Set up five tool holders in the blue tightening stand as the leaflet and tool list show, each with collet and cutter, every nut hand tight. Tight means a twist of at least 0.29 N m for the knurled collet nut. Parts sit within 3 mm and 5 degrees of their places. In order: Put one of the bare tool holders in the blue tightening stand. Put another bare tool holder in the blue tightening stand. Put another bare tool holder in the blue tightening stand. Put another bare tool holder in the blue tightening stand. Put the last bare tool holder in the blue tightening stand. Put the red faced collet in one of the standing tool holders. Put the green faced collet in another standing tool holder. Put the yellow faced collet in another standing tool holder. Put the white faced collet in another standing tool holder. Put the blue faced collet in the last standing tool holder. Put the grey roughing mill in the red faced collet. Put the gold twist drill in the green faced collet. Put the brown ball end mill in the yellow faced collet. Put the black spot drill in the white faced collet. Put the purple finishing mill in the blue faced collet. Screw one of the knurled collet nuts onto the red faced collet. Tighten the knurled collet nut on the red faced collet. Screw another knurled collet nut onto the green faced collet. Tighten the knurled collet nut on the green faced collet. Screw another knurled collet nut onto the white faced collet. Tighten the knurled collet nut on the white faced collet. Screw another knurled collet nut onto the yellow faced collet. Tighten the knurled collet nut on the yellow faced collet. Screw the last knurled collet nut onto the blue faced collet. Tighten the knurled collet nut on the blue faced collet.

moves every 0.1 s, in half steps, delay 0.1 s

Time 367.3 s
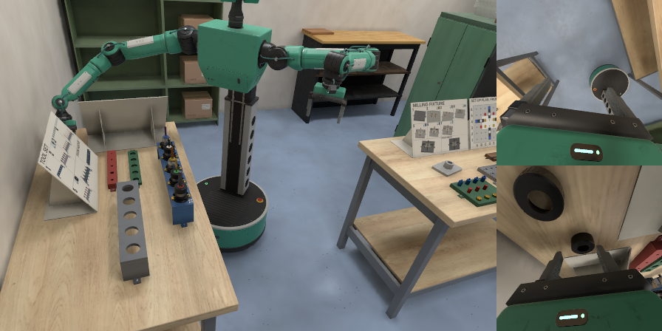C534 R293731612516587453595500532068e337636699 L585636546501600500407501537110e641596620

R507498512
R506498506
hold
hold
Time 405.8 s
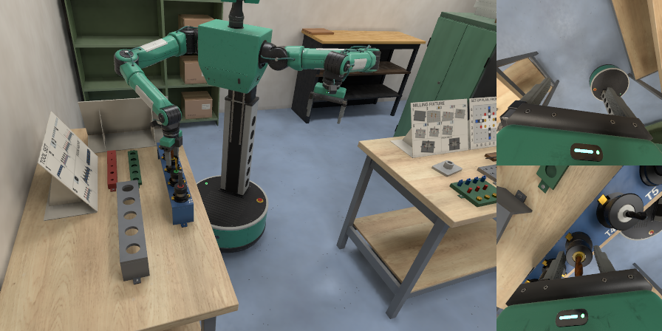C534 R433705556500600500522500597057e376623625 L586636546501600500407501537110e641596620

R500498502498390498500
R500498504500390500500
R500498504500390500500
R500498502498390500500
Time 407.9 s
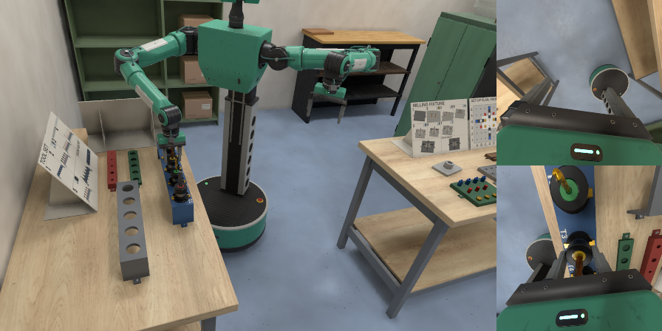C534 R434705556500600500404500471049e376622625 L586636546501600500407501537110e641596620

R498498502500608500500
R498498502502608502500
R498498502502608502500
R498498502500608502500
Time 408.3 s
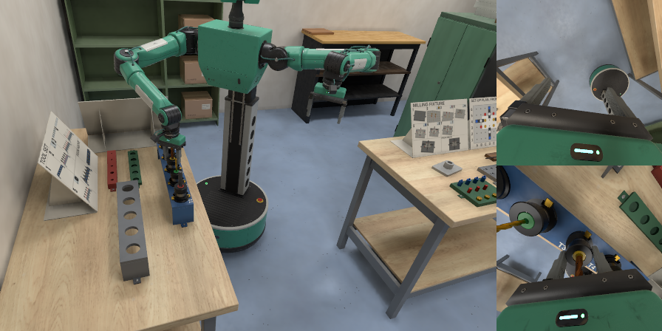C534 R434705556501600500412500548049e376623625 L586636546501600500407501537110e641596620

R498498502500610502500e504500498
R498498502502610500500
R498498504502610500500
R498498504502608502500
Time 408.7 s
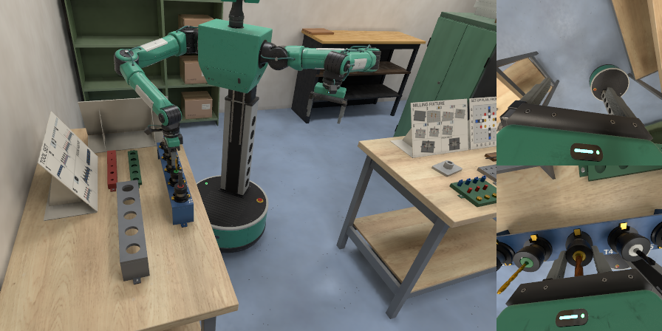C534 R434705556501600500474500597049e376623625 L586636546501600500407501537110e641596620

R498498504502610502500e506498494
R498498504502610500500
R498498504502608500500
R498498504502608500500
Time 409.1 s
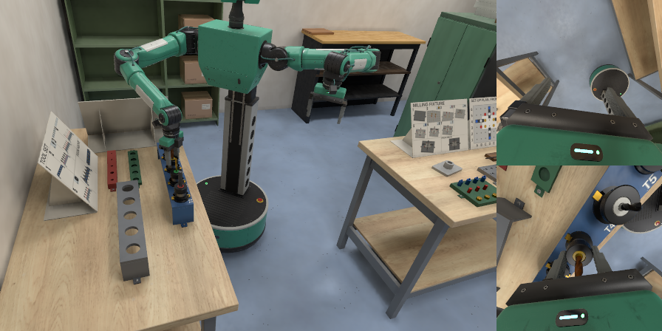C534 R434705556500600499552501585049e376623625 L586636546501600500407501537110e641596620

R498498504502610498500
R498498504502610498500
R500498504502610500500
R500498504502610500500e504500498
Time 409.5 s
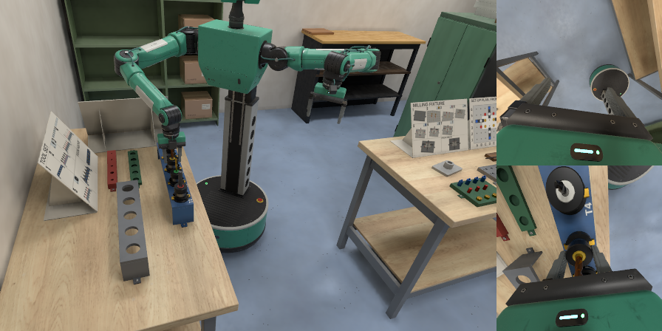C534 R434705556500600500598500521049e376624625 L586636546501600500407501537110e641596620

R500498504500610498500
R500498504500608500500
R500498504500608500500
R500498504500610500500
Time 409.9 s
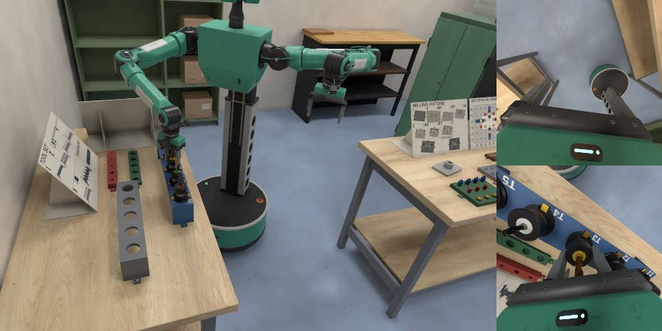C534 R434706556500600500583500444049e376624625 L586636546501600500407501537110e641596620

R498498504500610500500
R496498502500612500500e504502496
R498500504502604500500
R498500504502568500500
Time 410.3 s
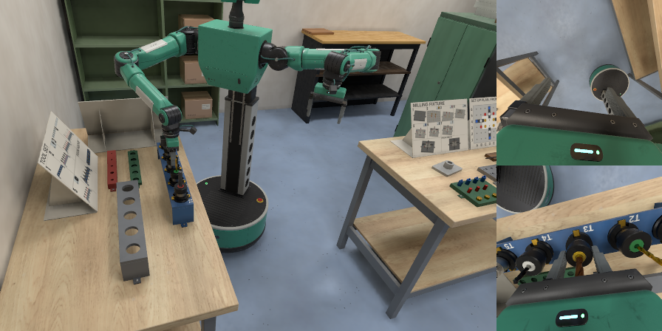C534 R434705556500600499518499402049e376625625 L586636546501600500407501537110e641596620

R500498504500526500500
hold
hold
R500498504500504500511
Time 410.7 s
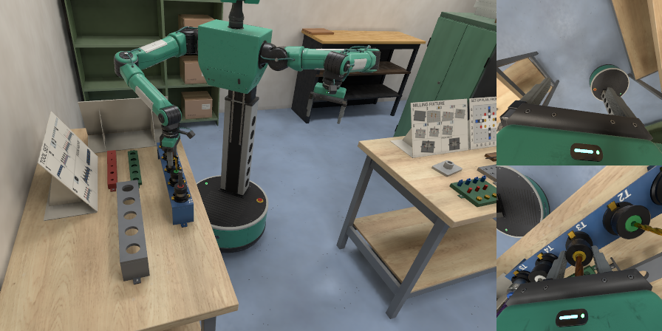C534 R433706556500600500488500401049e376625625 L586636546501600500407501537110e641596620

hold
hold
hold
R498496502
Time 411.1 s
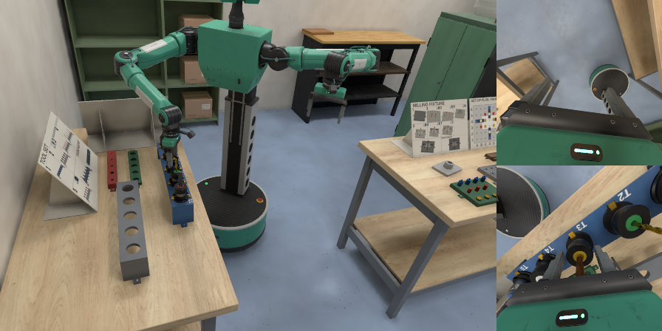C534 R434705557500600500487500401060e376625625 L586636546501600500407501537110e641596620

R498482502
R498462502
R500430502
R498404504500498500500
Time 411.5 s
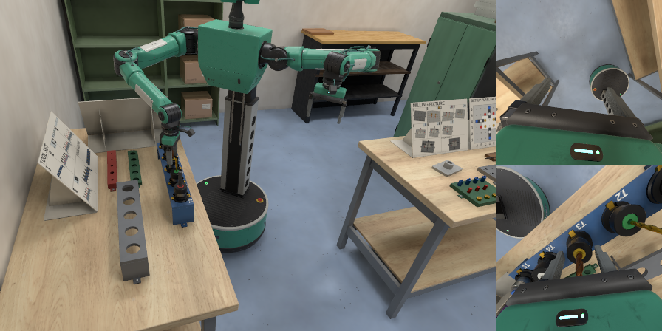C534 R433702556500600500487500401060e375623626 L586636546501600500407501537110e641596620

R494390506500490500500
R488392507500482500500
R469398516500476500500
R447414527500472500500
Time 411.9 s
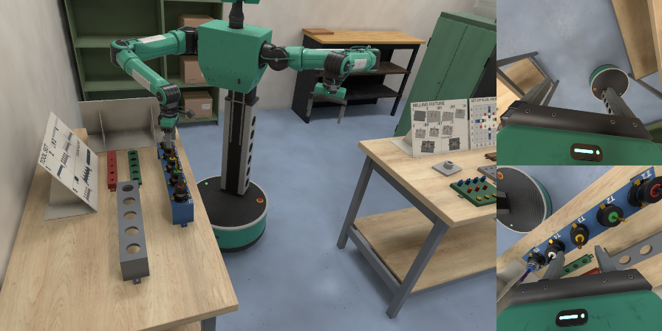C534 R432680557500600500494500400060e372612627 L586636546501600500407501537110e641596620

R422440540500470500500
R407462547502470500508e441478561
R399478551502470500500
R399488549500470500500
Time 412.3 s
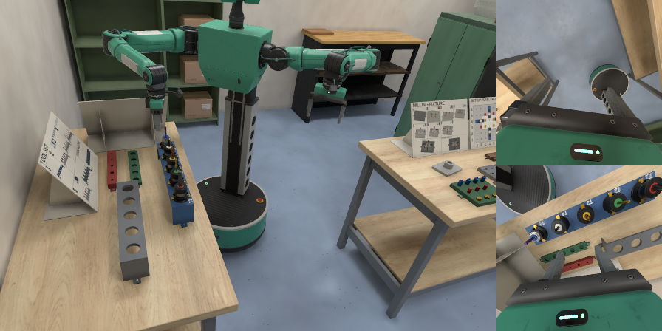C534 R417666564500600500515500401063e361605638 L586636546501600500407501537110e641596620

R399492549500470500500
R399492551500470500500
R399492551500470500500
R399492551500470500500
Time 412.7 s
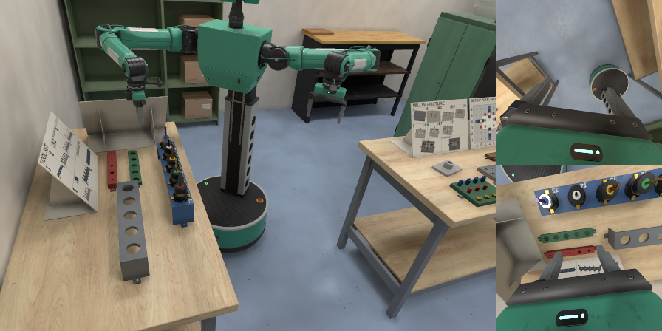C534 R396664575500600500537500407068e348605655 L586636546501600500407501537110e641596620

R397492551500470500500e466496574
R399492551500470500500
R399490549500470500500
R399492551500470502500
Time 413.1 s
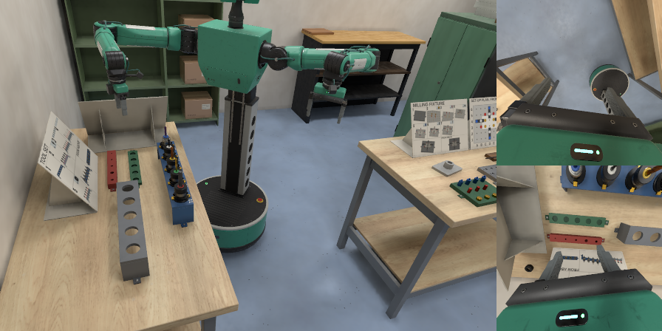C534 R374663585501600500557499418068e340605672 L586636546501600500407501537110e641596620

R399492551500470502500
R399492549500470500500
R399492549500470500500
R399492551500470500500
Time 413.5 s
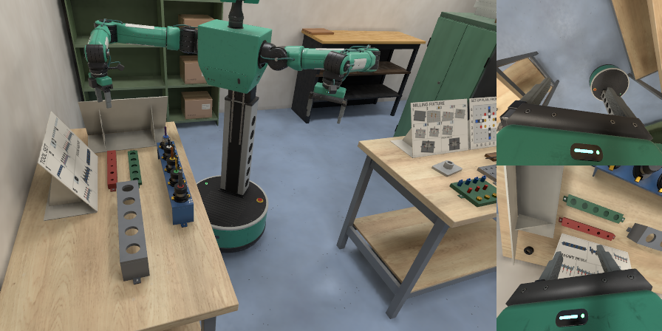C534 R353661595501600500574499433068e336607688 L586636546501600500407501537110e641596620

R401494549500470500500e494500548
R399498549500470502500e496500540
R399506549500470502500e498500538
R399514551500468500500
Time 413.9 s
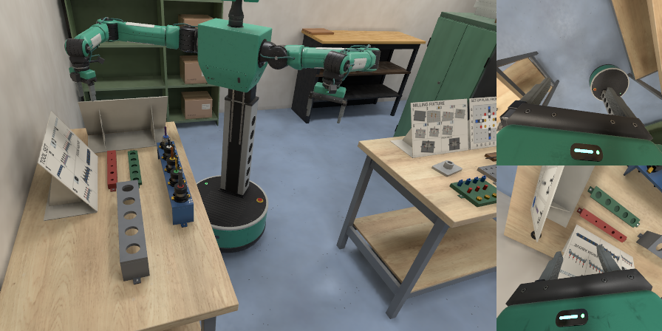C534 R331660606501600500587499451068e334607699 L585636546501600500407501537110e641596620

R403518549500468500500
R405528547500470502500
R408540545500470502500
R412550544500470500500
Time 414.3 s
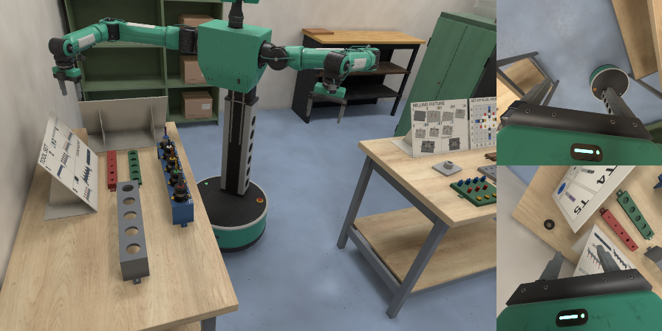C534 R310665616501600500596499473068e334609706 L585636546501600500407501537110e641596620

R420562540500470500500
R428572536500470502500
R436582533498470502500
R447590527498470500500
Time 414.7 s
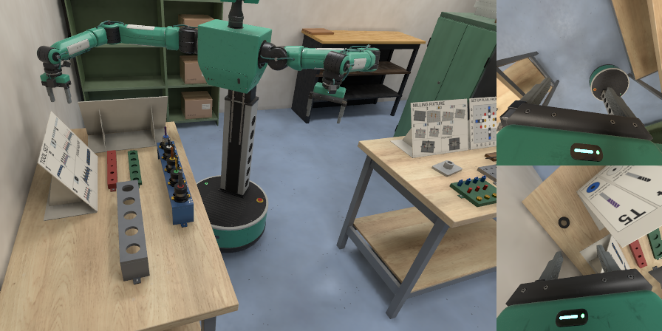C534 R292678625501600500600499495068e334613707 L585636546501600500407501537110e641596620

R457598524500470500500
R465602518500470502500e502526464
R475606513498470502500e504534464
R481606511498470502500e506544462
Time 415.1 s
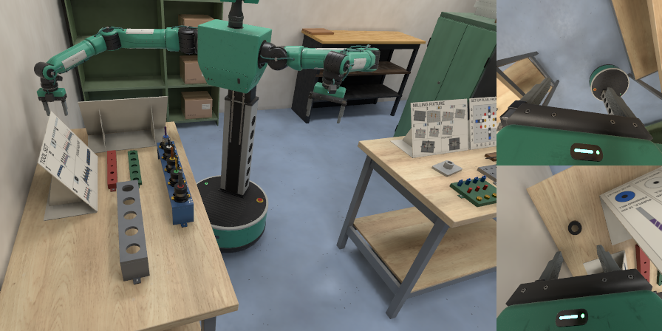C534 R281699630501600500599499517068e334619702 L585636546501600500407501537110e641596620

R490604509500470500500
R494598506500472500500
R498576504500480500500
R500550502498488502500
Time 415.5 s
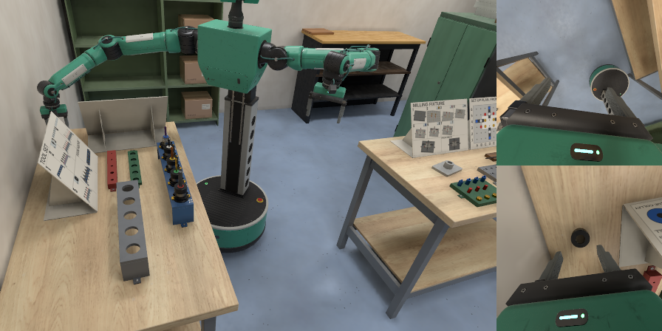C534 R278722632501600501592499538068e336629694 L585636546501600500407501537110e641596620

R502528502498494502500
R502514502
R502504502
hold
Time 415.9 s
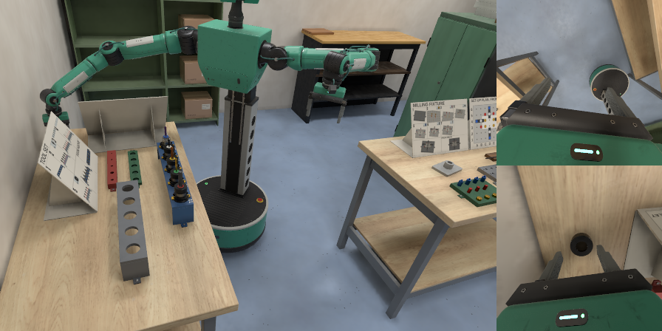C534 R278730632500600500590500544068e337634691 L585636546501600500407501537110e641596620

hold
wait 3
R504498500
hold
hold
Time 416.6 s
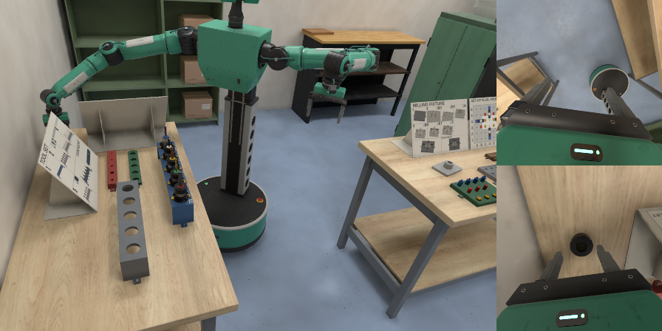C534 R278730632500600500590500544068e337634691 L585636546501600500407501537110e641596620

hold
hold
R502500502
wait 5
R504506504
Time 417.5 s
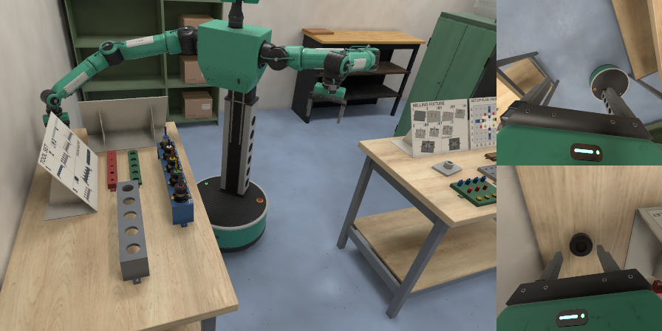C534 R278730632500600500590500544068e337634691 L585636546501600500407501537110e641596620

R506514508
R504524508
R502528506
R502526502
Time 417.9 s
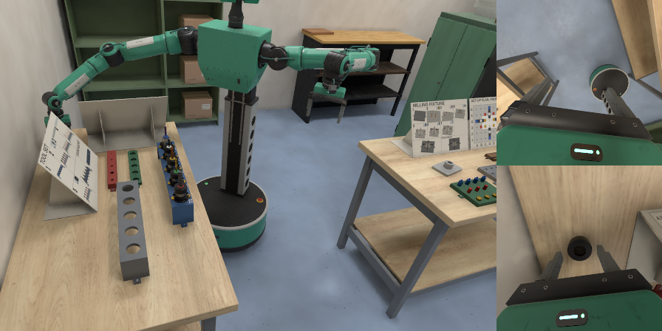C534 R279734633500600500590500544068e338636691 L585636546501600500407501537110e641596620

R502516500
hold
hold
R502498502500500500460
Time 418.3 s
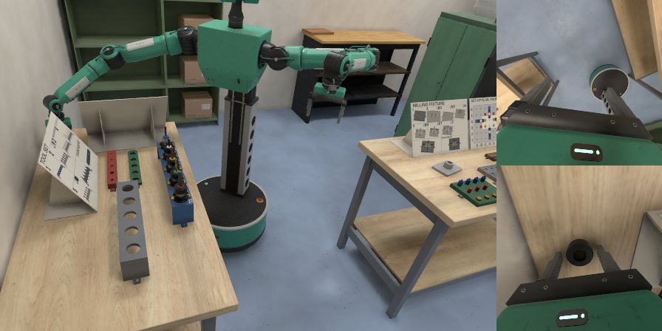C534 R279738633500600500590500544068e339639689 L585636546501600500407501537110e641596620

R502498502500500500460
R502498502500500500460
R502498502500500500490
R502498502500500500490
R502498502500500500490
hold
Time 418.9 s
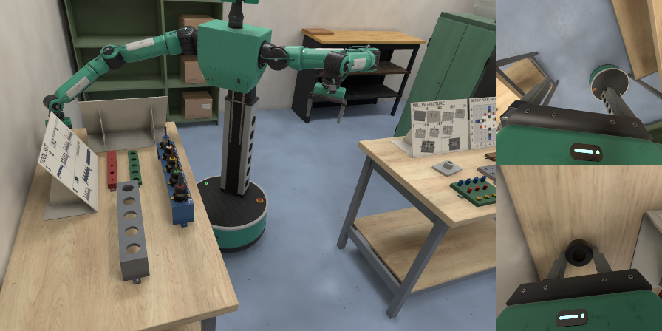C534 R279738633500600500590500544049e339638689 L585636546501600500407501537110e641596620

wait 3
R502480502500496500500
R500458502500492500500
R500426502500484500500
R502400500500474500500
